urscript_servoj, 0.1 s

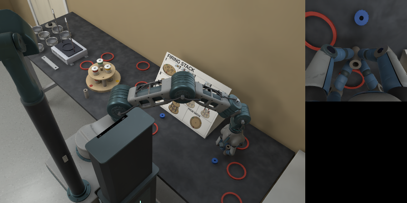R joints 95 45 59 67 0 54 -95, -337 -484 813, 0 0 -100, 70 -71 0, 18, tips 0 -20 157, 18 0 157, 0 17 158, -19 0 158. Torso joints 594. Base. Camera -548 265 1907, 47 -48 -74, -72 -70 0
servoj([1.6610, 0.7880, 1.0218, 1.1668, -0.0040, 0.9509, -1.6517])
rq_move(227)
set_thumb([0.000, -0.020, 0.157])
set_index([0.018, 0.000, 0.157])
set_middle([0.000, 0.017, 0.158])
set_ring([-0.019, 0.000, 0.158])
set_torso([0.594])
set_base([0.000, 0.000, 0.0000])

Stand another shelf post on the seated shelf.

servoj([1.6439, 0.8032, 0.9646, 1.1926, -0.0038, 0.9816, -1.6500])
rq_move(250)
set_thumb([0.000, -0.013, 0.155])
set_index([0.010, 0.000, 0.154])
set_middle([0.000, 0.007, 0.154])
set_ring([-0.009, 0.000, 0.153])
